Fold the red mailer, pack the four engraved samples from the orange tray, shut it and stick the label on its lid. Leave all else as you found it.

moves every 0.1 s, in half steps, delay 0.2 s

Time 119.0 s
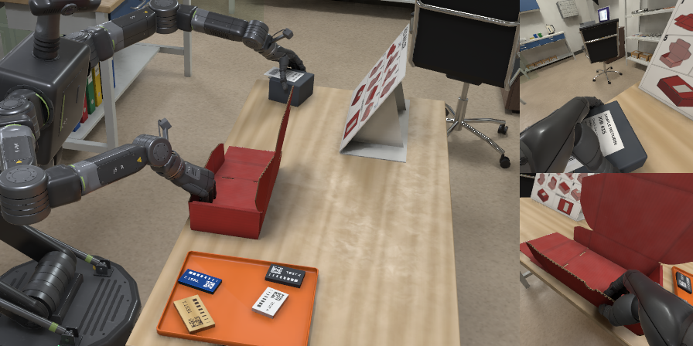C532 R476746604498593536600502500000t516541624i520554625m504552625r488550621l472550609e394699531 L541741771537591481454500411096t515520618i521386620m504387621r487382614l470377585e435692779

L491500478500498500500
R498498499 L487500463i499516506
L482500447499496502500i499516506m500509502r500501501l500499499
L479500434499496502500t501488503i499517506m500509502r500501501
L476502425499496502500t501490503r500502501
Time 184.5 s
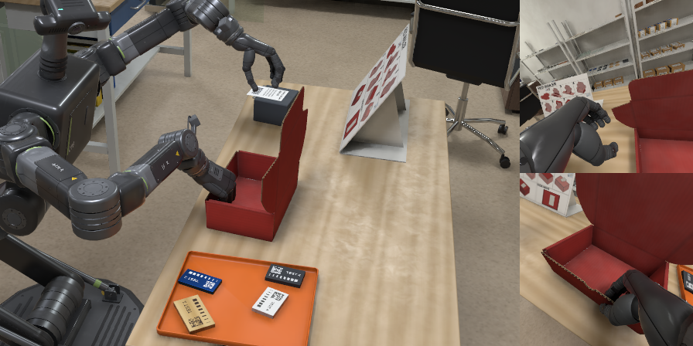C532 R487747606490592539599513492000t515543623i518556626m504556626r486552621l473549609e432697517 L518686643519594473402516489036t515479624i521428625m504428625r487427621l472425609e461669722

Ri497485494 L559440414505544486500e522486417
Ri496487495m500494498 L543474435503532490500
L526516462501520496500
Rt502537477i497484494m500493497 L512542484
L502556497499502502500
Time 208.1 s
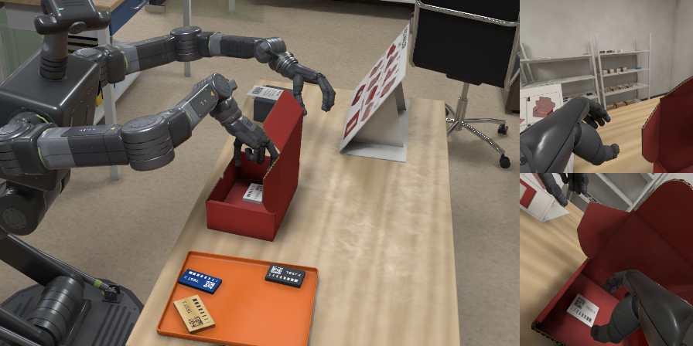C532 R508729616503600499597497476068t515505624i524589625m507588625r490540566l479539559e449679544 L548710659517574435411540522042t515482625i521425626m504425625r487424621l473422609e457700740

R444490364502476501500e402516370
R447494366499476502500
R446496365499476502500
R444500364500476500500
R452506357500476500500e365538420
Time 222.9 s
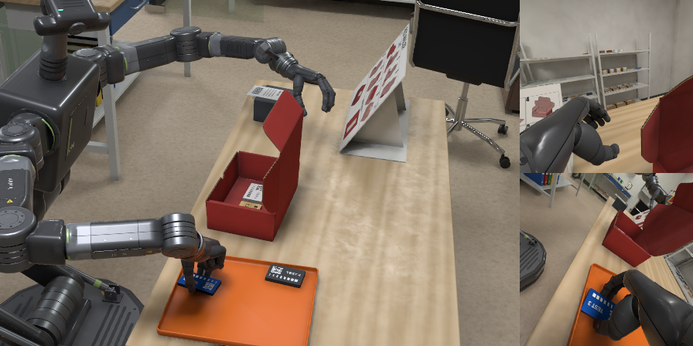C532 R480752534501600502540498592039t515515624i524570625m506571625r491540558l479540553e397701498 L548710658517574435411540522042t515482625i521425626m504425625r487424621l473422609e457700740

R499426514502512501500t502521496r500501499l500501499
R503412532500528500500
R511422553500546500500
R517442570500562500500m500491497r500501499e497476500
R519460579500570500500e508474503
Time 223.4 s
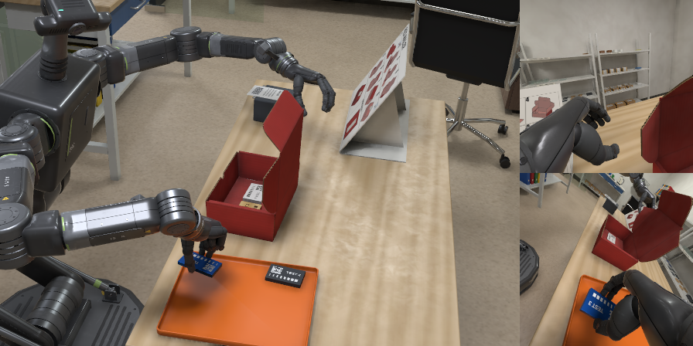C532 R481736539502600502555498584039t515516624i524570625m506571625r490541557l478542551e396698498 L548710658517574435411540522042t515482625i521425626m504425625r487424621l473422609e457700740

R518466583500574500500
R517470585500574500500
R519468592501574498500
R524472602501568498500
R534478618501562498500
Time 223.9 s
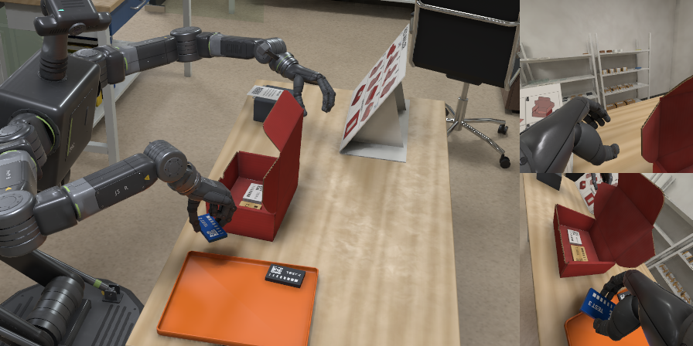C532 R486728559502600500593498537039t515516624i524570625m507571625r490542556l478542551e403691500 L548710658517574435411540522042t515482625i521425626m504425625r487424621l473422609e457700740

R545484631501552498500t503521496r500501500e634448585
R552490638500542500500e636448606
R553494639500534500500e626456622
R553496639500532500500e615470633
R552500638501530498500e603482646
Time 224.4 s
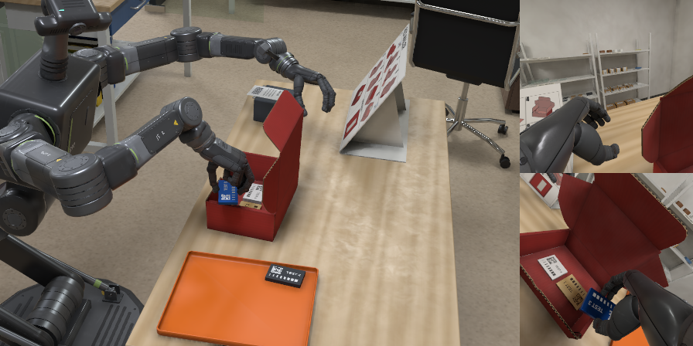C532 R498725591502600499600498496039t516516624i524570625m507571625r490543556l478542551e433679522 L548710658517574435411540522042t515482625i521425626m504425625r487424621l473422609e457700740

R549504639501530498500e587488654
R544526618501526498500e567506637
R538556580501518498500e546526599
R528582536e529544551
R515592506501502498500e518552519
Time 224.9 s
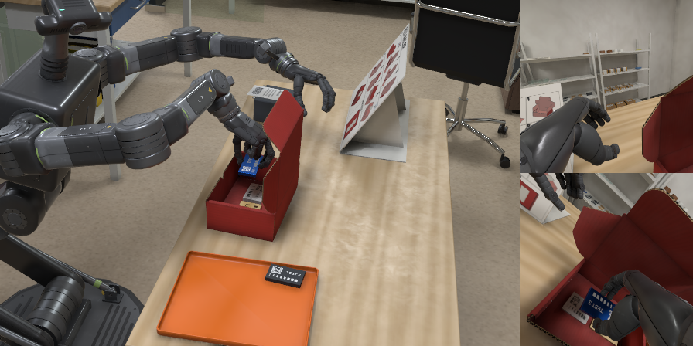C532 R510731621502600499596498473039t516516624i524570625m507571625r490543556l478542551e453678554 L548710658517574435411540522042t515482625i521425626m504425625r487424621l473422609e457700740

R508584493e512548504
R503564492e509538504
R502536497e505522504
R500516497
R497502498500500500500
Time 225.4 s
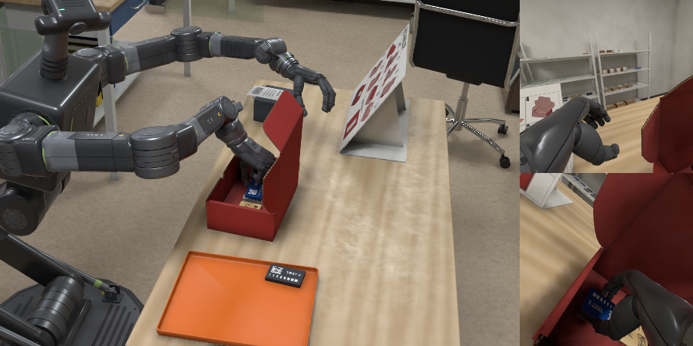C532 R514749622502600499596497472039t516516624i524570625m507570625r490543556l478542551e456688557 L548710658517574435411540522042t515482625i521425626m504425625r487424621l473422609e457700740

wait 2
Rt502516498i499492499m499493498
Rt500505500i499497500m500498500
R500496497t500499500i500501500m500501500
Rt500499500
Rt500499500i500502500m500502500
Rt500498500i500502500m500503500
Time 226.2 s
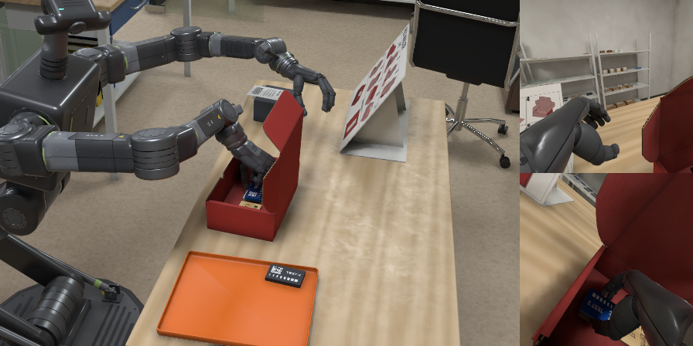C532 R513749622502600499596498472042t516514625i524571626m507571625r490543556l478542551e456688557 L548710658517574435411540522042t515482625i521425626m504425625r487424621l473422609e457700740

Rt500495500i500507500m500508500r500499501l500499501
Rt499491499i500514499m500513500r500498504l500499504
Rt499487499i500517499m500516500r500499503l500499503
Rt499491500i500513500m500512500r500499507l501499506
Rt500497500r500499505
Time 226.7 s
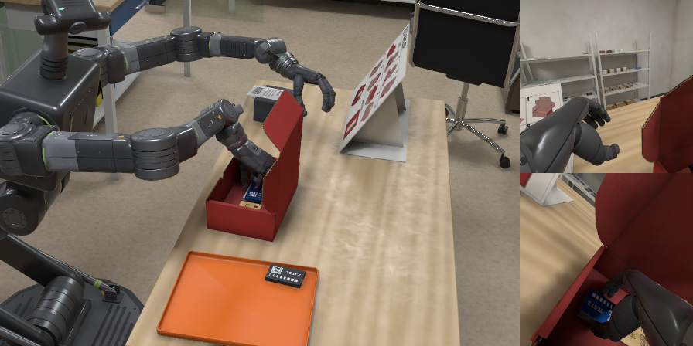C532 R514749622502600499596498472065t515505624i524585625m507585625r490541559l478540554e456688557 L548710658517574435411540522042t515482625i521425626m504425625r487424621l473422609e457700740

Rr500499505
Rl500500502
Rr500500502
R497490500l500499501
R494456501
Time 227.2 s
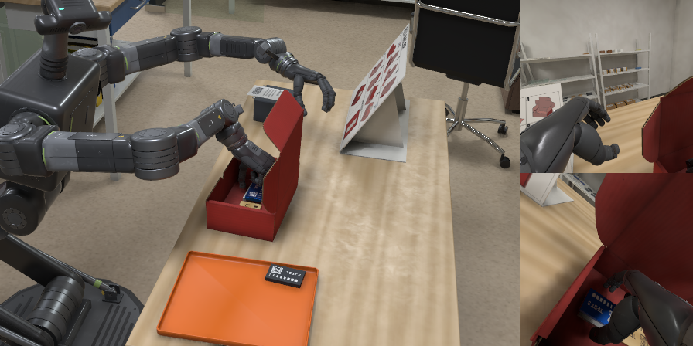C532 R514749622502600499596498472074t515502624i524592626m507591625r490540565l479540559e456688557 L548710658517574435411540522042t515482625i521425626m504425625r487424621l473422609e457700740

R490418500
R485396494e486446492
R480400480
R468432439
R459466395
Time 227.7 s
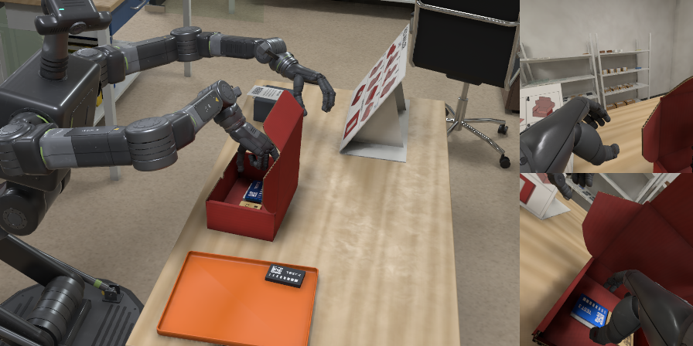C532 R511731621503600499596497472074t515502624i524592626m507591625r490540566l479539560e453679555 L548710658517574435411540522042t515482625i521425626m504425625r487424621l473422609e457700740

R452488370500502500500e441494381
R447492366
R445492369
R445492367
R452490360e399518395
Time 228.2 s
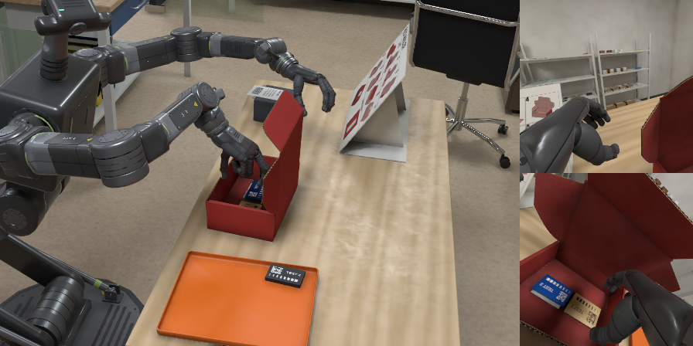C532 R500727592503600499596497471074t515502624i524592626m507591625r490540566l479539560e438678528 L548710658517574435411540522042t515482625i521425626m504425625r487424621l473422609e457700740

R467492361e400518413
R513502375
R563518395499502502500
R602526409
R615530416500502500500e531520515
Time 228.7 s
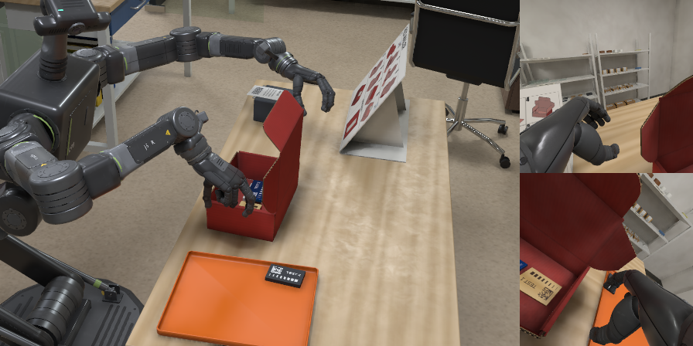C532 R499727560503600499596497471074t515502624i524592626m507591625r490540566l479539560e419684509 L548710658517574435411540522042t515482625i521425626m504425625r487424621l473422609e457700740

R615532423e544520525
R606536432e549520531
R577556450e541528525
R544562468
R516550485
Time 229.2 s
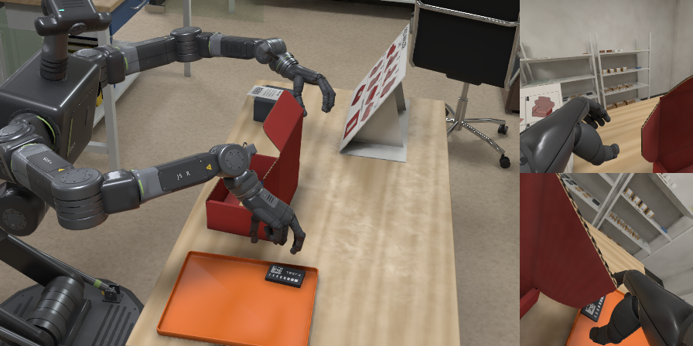C532 R525736542502600500596498470074t515502624i524592626m507591625r490540566l479539560e428689514 L548710658517574435411540522042t515482625i521425626m504425625r487424621l473422609e457700740

hold
hold
hold
hold
R479498492500520500500t500495500i499505499m499506500
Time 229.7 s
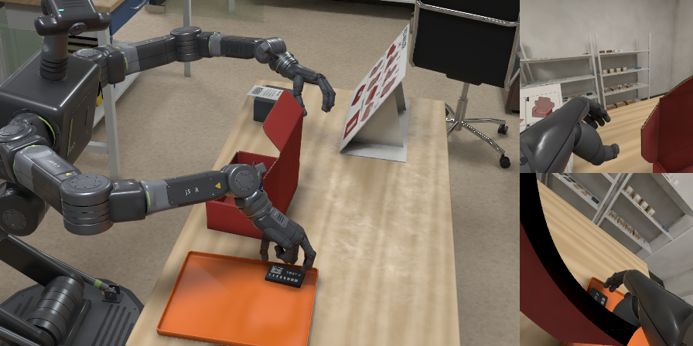C532 R527743540503600499595497470074t515502624i524592626m507591625r490540566l479539560e429692515 L548710658517574435411540522042t515482625i521425626m504425625r487424621l473422609e457700740

R459498485500540500500t500489500i499511500m499511500
R446496479500552500500i499508500m500511500
R446498479500552500500i500505500
R447498478499552502500i500501500e489488494
R448498476499550502500
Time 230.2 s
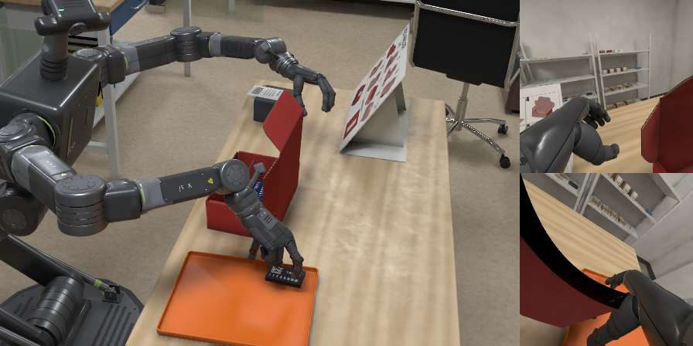C532 R517743536502600499580497440095t515491624i523599626m507603625r490540566l479539560e426691512 L548710658517574435411540522042t515482625i521425626m504425625r487424621l473422609e457700740

R447496478499550502500
R450498480500548500500
R467496488500532500500
hold
hold
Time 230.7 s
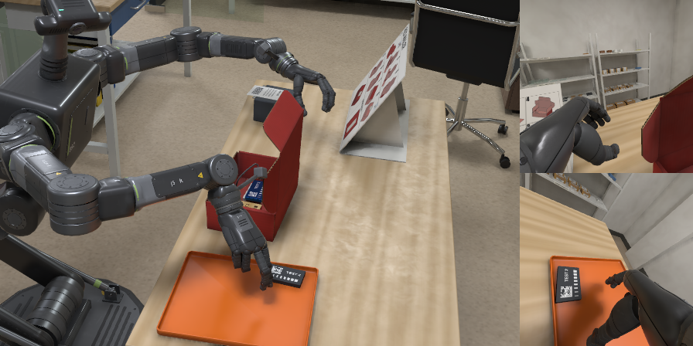C532 R507743531502600498554497416096t515491624i523603625m507603625r490540566l479539560e424690511 L548710658517574435411540522042t515482625i521425626m504425625r487424621l473422609e457700740

R499498502
R497498500
R508498506500490500500t500503501i500499500m500499500
R528494513500472500500t500509502i500497501m500496500r500500499l500501499
R543494519500456500500t500503501i500499500m500498500r499500500l500501500
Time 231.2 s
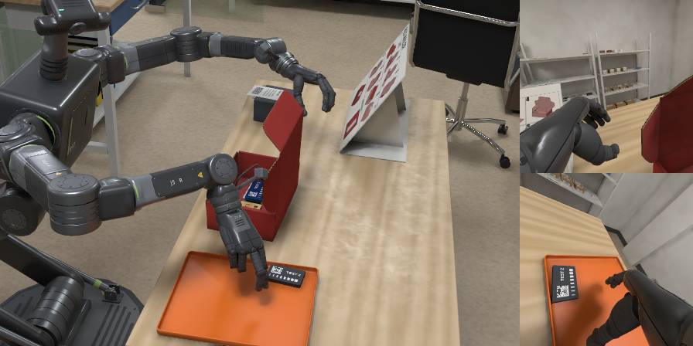C532 R507743531501600498555497417096t515491624i523603625m507603625r490540566l479539560e424690511 L548710658517574435411540522042t515482625i521425626m504425625r487424621l473422609e457700740

R548496523500450500500t500499500
R548498523500450500500l500500501e511500508
R549498524501448498500
R549498524500448497500r501500500
R549498524501448498500
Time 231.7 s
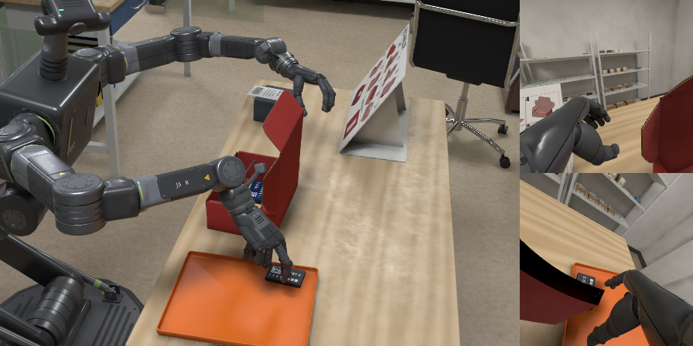C532 R519743537501600498584498445090t515493625i523597627m507601625r489540566l478539560e427690513 L548710658517574435411540522042t515482625i521425626m504425625r487424621l473422609e457700740

R538496519501460498500
R520496510501478498500
hold
hold
hold
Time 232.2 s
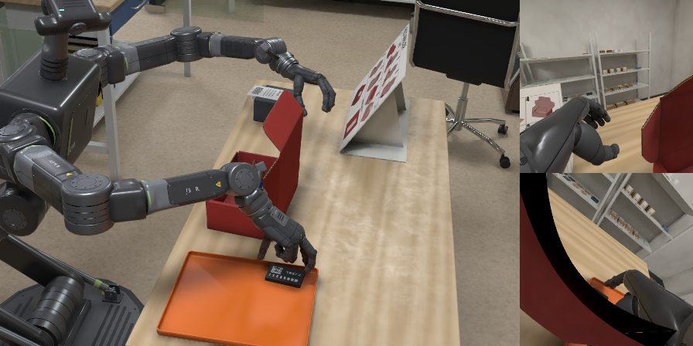C532 R527743541502600499595498470091t515493625i523597627m507601625r490540566l478539560e429692515 L548710658517574435411540522042t515482625i521425626m504425625r487424621l473422609e457700740

hold
hold
hold
R496500499
hold
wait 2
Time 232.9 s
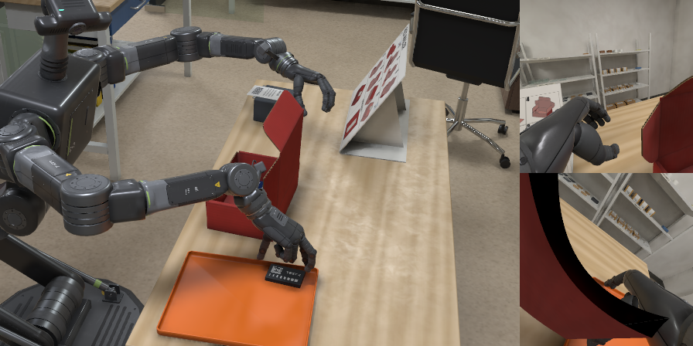C532 R527743541503600499595497470091t515493625i523597627m507601625r491540566l478539560e429692514 L548710658517574435411540522042t515482625i521425626m504425625r487424621l473422609e457700740

R479496492500520500500t500498499i501506498m500502500
R459496485500540500500
R446498479500550500500e483486490
R443502480500550500500
R444502478499550502500i500504499
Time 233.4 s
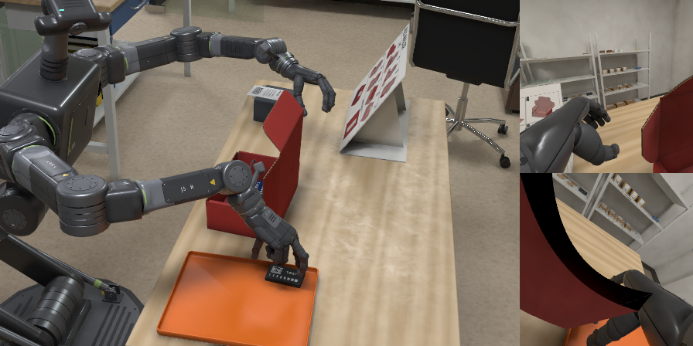C532 R521743538503600499587497451094t515491624i524599626m507603625r491540566l478539560e427691513 L548710658517574435411540522042t515482625i521425626m504425625r487424621l473422609e457700740

R447502478499552502500
R450500477499552502500
R451502479499548502500
R468500486499530502500
hold
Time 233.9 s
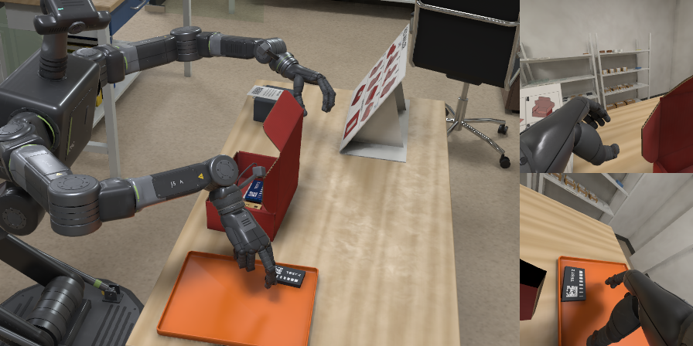C532 R508744532502600498558497419096t515491624i524602625m507603625r491540566l478539560e424690511 L548710658517574435411539522042t515482625i521425626m504425625r487424621l473422609e457700740

R497498500500502500500
hold
hold
R499514502
R499530502e509508504
R499542502e508512503
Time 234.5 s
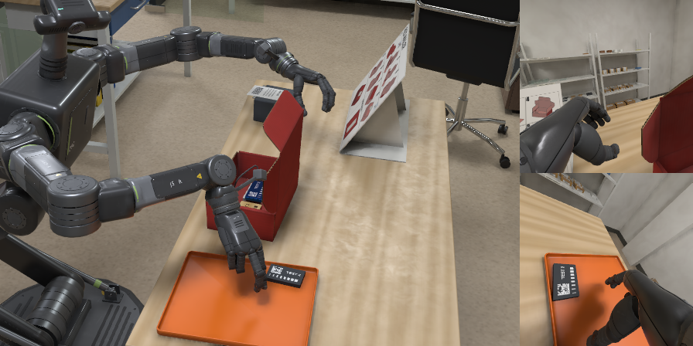C532 R506745532502600497554497416096t515491624i524602625m507603625r491540566l478539560e424691511 L548710658517574435411540522042t515482625i521425626m504425625r487424621l473422609e457700740

R498538499e504512501
R497524498
R496510499
hold
hold
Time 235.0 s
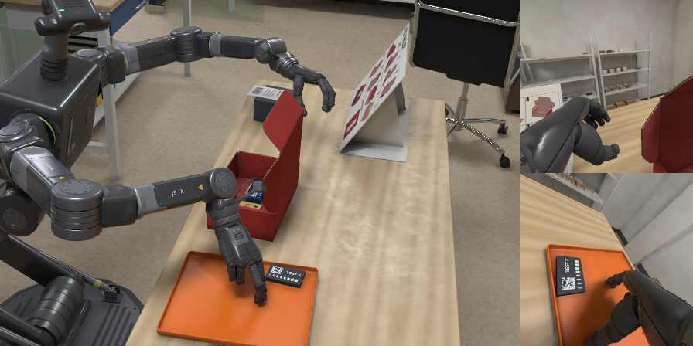C532 R506752532502600497554497416096t515491624i524602625m507603625r491540566l478539560e425693511 L548710658517574435411539522042t515482625i521425626m504425625r487424621l473422609e457700740

Rm499500500
Rt499508501i500497500m499494500
hold
Ri500497500
Rt500508501i500496500m500494501
Ri500496500m500494501
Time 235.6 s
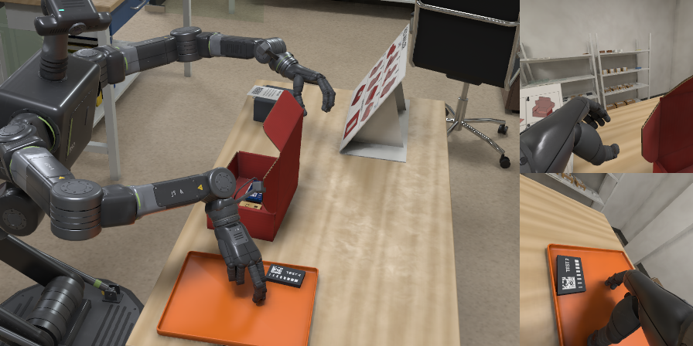C532 R506752532502600498554497416086t515495624i524597626m506597625r491540566l478539560e425693511 L548710658517574435411540522042t515482625i521425626m504425625r487424621l473422609e457700740

Rt500507500
Rt500507501i500497500m500495500
Rt500507501i500496500m500495500
Rt500508501
Rt500507501i500497500m501495500
Rt500506500i500496500m501495500
Rm500495500
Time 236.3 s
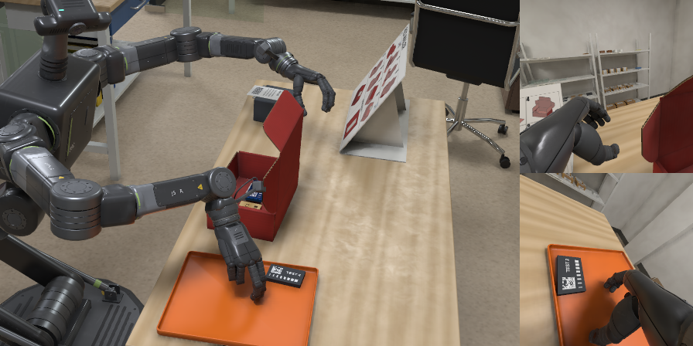C532 R506752532502600498554497416077t515499624i523591626m506590625r491540566l478539560e425693511 L548710658517574435411540522042t515482625i521425626m504425625r487424621l473422609e457700740

Ri500496500m500495500
Rt500507501i500496500m500495500
Rt501508501i500496500m500495500
Ri500496500m500495500
Rt501506500i500496500m500495500
Ri500496500m500495500
